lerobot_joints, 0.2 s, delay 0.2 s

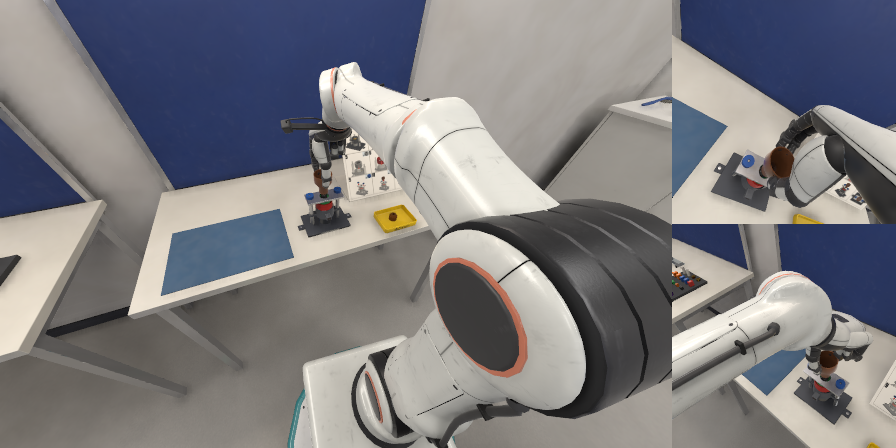R joints -1 -8 103 -15 55 -13, 599 29 206, 0 0 -100, 100 0 0, 49, tips 21 29 176, 34 99 178, 9 100 178, -14 60 80, -31 59 72. Torso joints 364. Camera 19 136 592, 68 -17 -72, -25 -97 0
{"j1.pos": -0.9, "j2.pos": -7.6, "j3.pos": 103.4, "j4.pos": -15.3, "j5.pos": 54.9, "j6.pos": -13.1, "grip.pos": 36, "thumb_x.pos": 21.5, "thumb_y.pos": 28.7, "thumb_z.pos": 176.3, "index_x.pos": 34.0, "index_y.pos": 99.1, "index_z.pos": 177.9, "middle_x.pos": 8.9, "middle_y.pos": 99.9, "middle_z.pos": 177.6, "ring_x.pos": -14.1, "ring_y.pos": 60.5, "ring_z.pos": 79.7, "little_x.pos": -31.0, "little_y.pos": 59.4, "little_z.pos": 71.9, "t1.pos": 363.7}

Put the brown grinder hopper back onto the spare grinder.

{"j1.pos": -1.0, "j2.pos": -7.7, "j3.pos": 104.0, "j4.pos": -15.3, "j5.pos": 54.4, "j6.pos": -12.8, "grip.pos": 26, "thumb_x.pos": 22.3, "thumb_y.pos": 44.0, "thumb_z.pos": 173.8, "index_x.pos": 32.8, "index_y.pos": 90.3, "index_z.pos": 176.0, "middle_x.pos": 8.8, "middle_y.pos": 93.6, "middle_z.pos": 175.7, "ring_x.pos": -14.3, "ring_y.pos": 60.8, "ring_z.pos": 79.5, "little_x.pos": -30.4, "little_y.pos": 59.4, "little_z.pos": 71.7, "t1.pos": 363.7}
